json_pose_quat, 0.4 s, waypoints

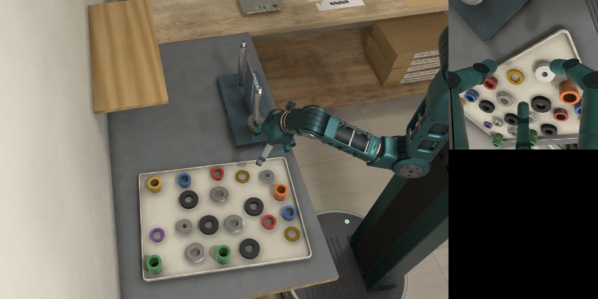R 380 -172 102, 22 -8 -97, -40 90 -16, 79, tips 0 -48 153, 42 24 153, -41 24 152. Base. Camera 645 484 1124, -12 -55 -83, -98 19 2
{"arm": {"position": [0.380, -0.172, 0.102], "rotation": [0.102, -0.210, 0.970, -0.061], "gripper": 0.079, "thumb": [0.000, -0.048, 0.153], "index": [0.042, 0.024, 0.153], "middle": [-0.041, 0.024, 0.152]}, "base": [0.000, 0.000, 0.000]}

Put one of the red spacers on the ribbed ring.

{"arm": {"position": [0.403, -0.083, 0.097], "rotation": [0.029, -0.418, 0.908, -0.016], "thumb": [0.000, -0.047, 0.153], "middle": [-0.041, 0.024, 0.153]}}
